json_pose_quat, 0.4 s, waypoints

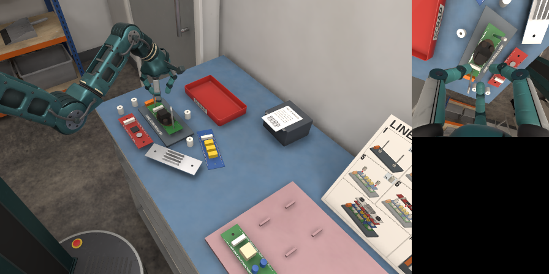R 378 404 132, 0 0 -100, -82 -57 0, 39, tips 0 -28 153, 24 14 153, -24 14 152. Base. Camera 556 -391 790, -2 67 -74, 100 2 -1
{"arm": {"position": [0.378, 0.404, 0.132], "rotation": [0.001, 0.886, -0.464, -0.001], "gripper": 0.039, "thumb": [0.000, -0.028, 0.153], "index": [0.024, 0.014, 0.153], "middle": [-0.024, 0.014, 0.152]}, "base": [0.000, 0.000, 0.000]}

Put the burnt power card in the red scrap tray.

{"arm": {"position": [0.378, 0.405, 0.052], "rotation": [0.000, 0.885, -0.466, -0.003]}, "base": [0.000, 0.000, 0.001]}
